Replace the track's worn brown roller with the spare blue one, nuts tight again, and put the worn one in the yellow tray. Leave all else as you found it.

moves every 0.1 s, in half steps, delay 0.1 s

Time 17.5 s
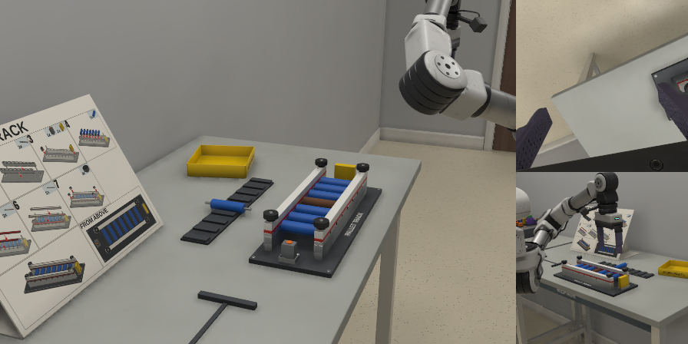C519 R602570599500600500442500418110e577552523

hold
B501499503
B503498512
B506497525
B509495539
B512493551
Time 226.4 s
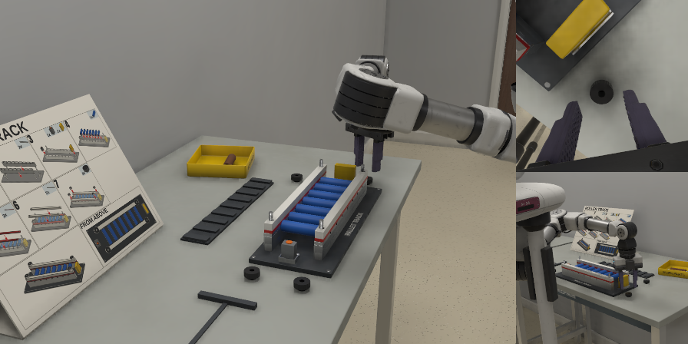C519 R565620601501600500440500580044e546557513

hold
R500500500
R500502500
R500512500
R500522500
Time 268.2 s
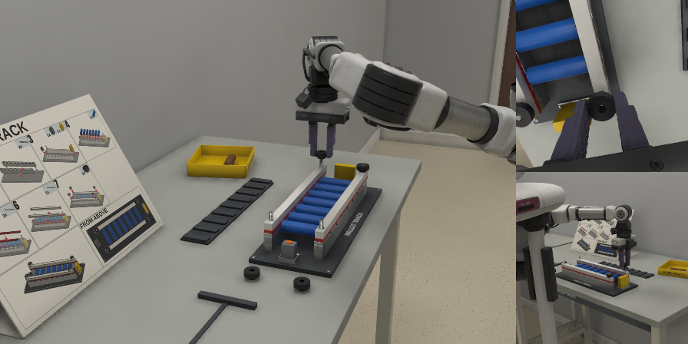C519 R536607586500600500408500538026e552551498

R500502500
R502506501
R502510501
R500512500
R500512500
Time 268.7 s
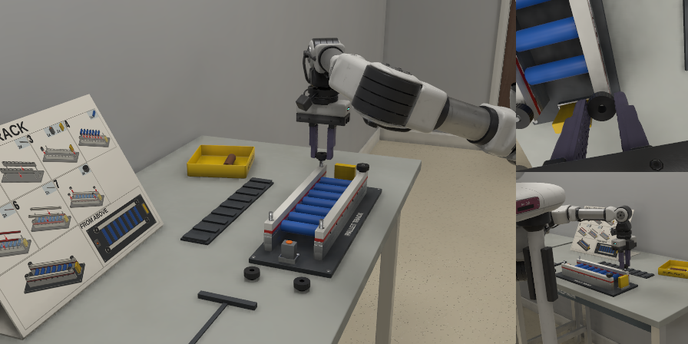C519 R536608586500600500408500538026e552552498

R501514498
R501512498
R501510498
R501508498501500498500
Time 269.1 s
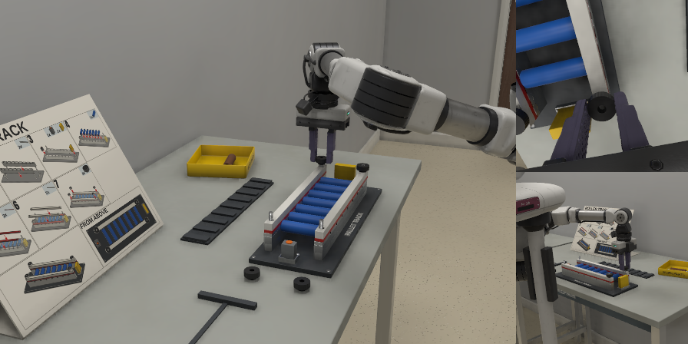C519 R536611586500600500408500538026e551553497

hold
R500500500500500500500
hold
hold
R501500498
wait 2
R502500499498548499500
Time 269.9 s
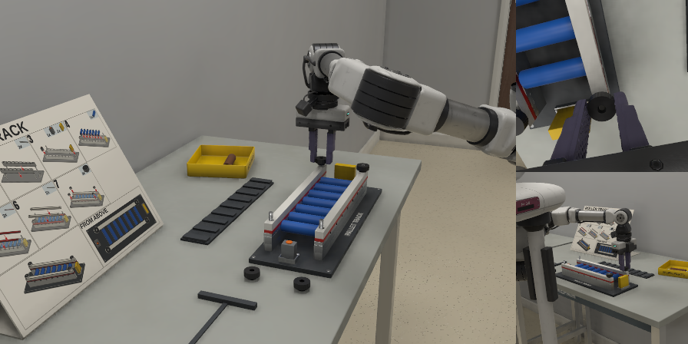C519 R536611586500600501408500538026e551553497

R502500499498598499500
R502500499500626500500
R502500499501628498500
R502500499499628498500e487542500
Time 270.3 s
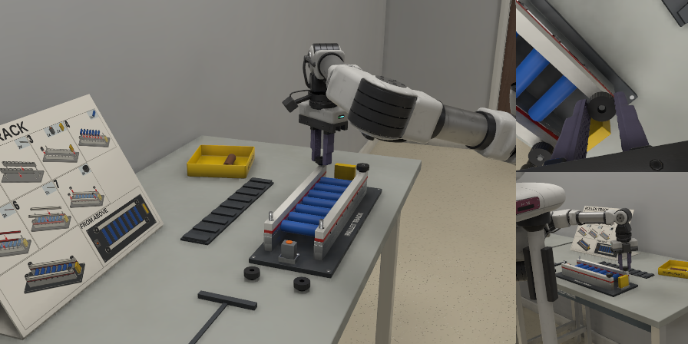C519 R536611586500600500459500591026e550558497

R501500498500628500500
R501500498500628500500
R502502499498628499500
R502502501500628500500
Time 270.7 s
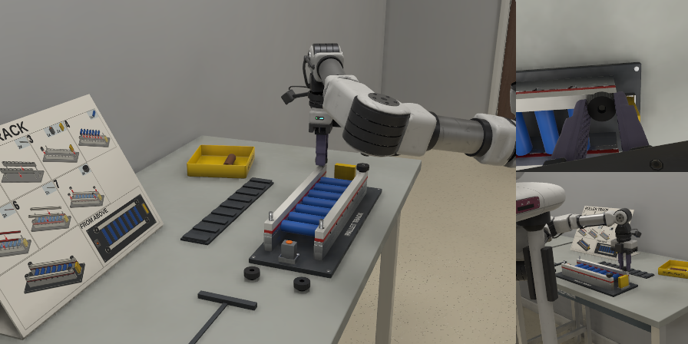C519 R536611586500600500544500590026e548565497

R502500501500628500500e500500500
R500500500500628500500
R500500500500628500500
R500500500498628499500e499504504
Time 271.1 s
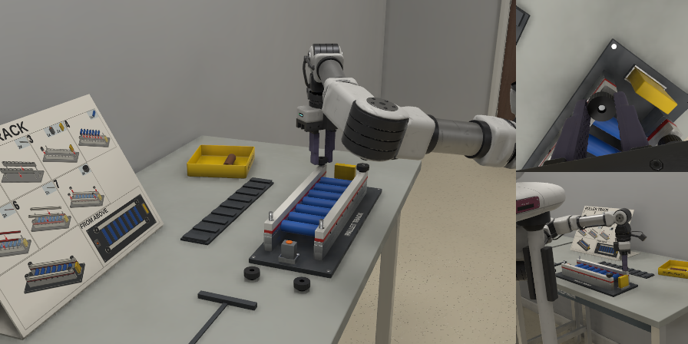C519 R536611586500600500597500522026e547567497

R500500500500628500500e502492501
R502500501500628500500
R502500501500628500500
R502500501500628500500e502490501
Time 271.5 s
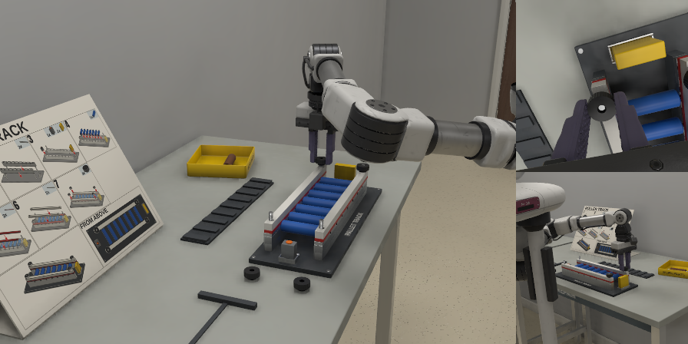C519 R536611586500600500579500438026e547568498

R502500501500628500500
R502500501500628500500
R502500501500628500500e500500500
R502500501500626500500e502488499
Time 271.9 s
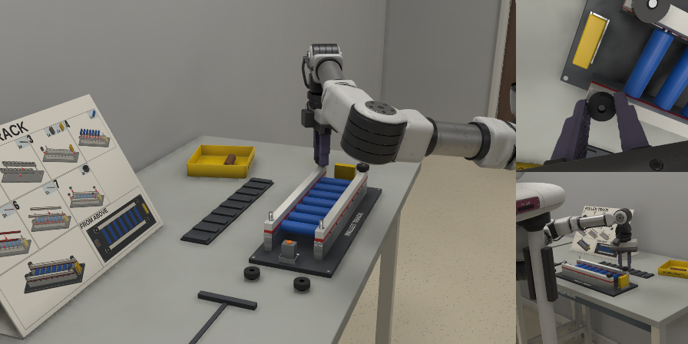C519 R536611586500600500501500400026e547567498

R502500499500626500500
R502502499500628500500
R502502499500620500514
R502502499500582500511
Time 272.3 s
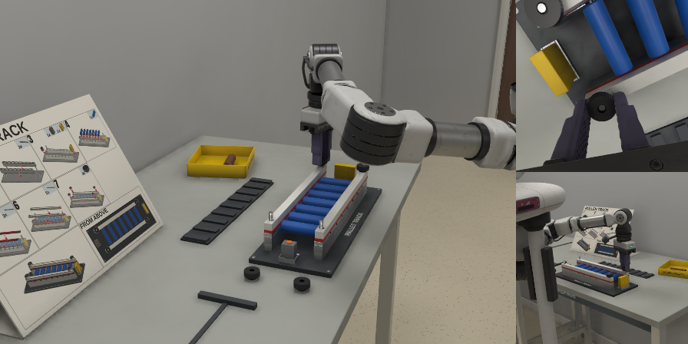C519 R536611586499600501425500434026e547569498

R502502499501538498500
hold
hold
hold
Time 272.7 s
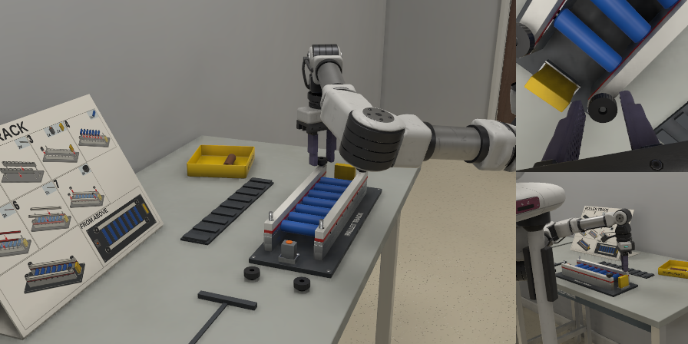C519 R536611586500600501415501448037e547570498

hold
hold
R500500500500452500500
R500500500500402500500
R500500500500374500500
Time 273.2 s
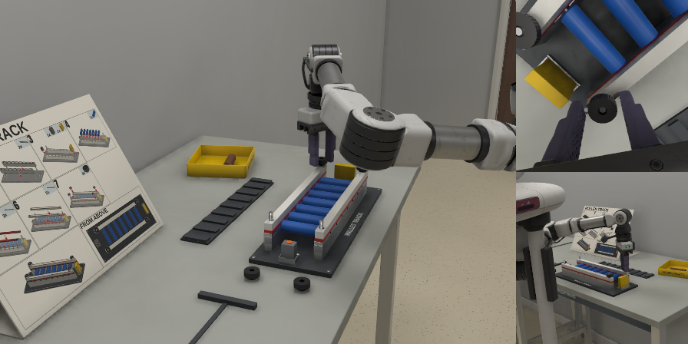C519 R536611586500600501435501424037e547568498

R500500500500374500500
R500500500500374500500
R500500500500372500500
R500500500500372500500
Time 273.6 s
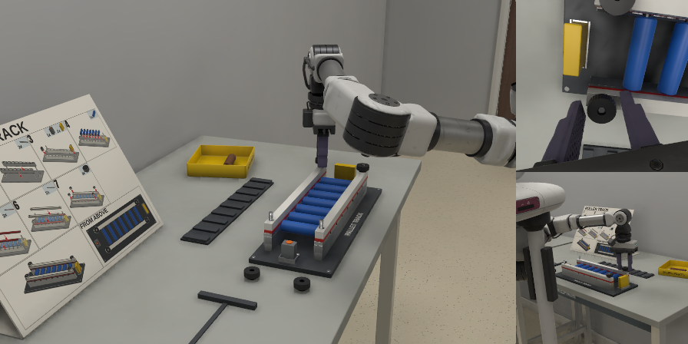C519 R537611586499600500518500402037e549562497

R498500499500372500500
R498500499500374500500
R500500500500374500500
R501500498500374500500
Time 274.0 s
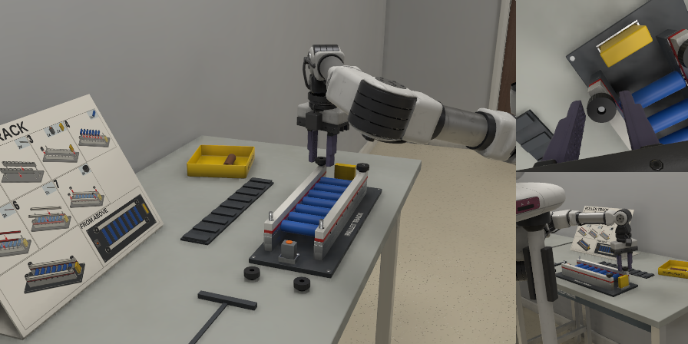C519 R536611586499600499588500452037e551555497

R502500499502372501500e511472499
R500498500502372501500e502494499
R500498500500372500500
R500500500500374500500e498506501
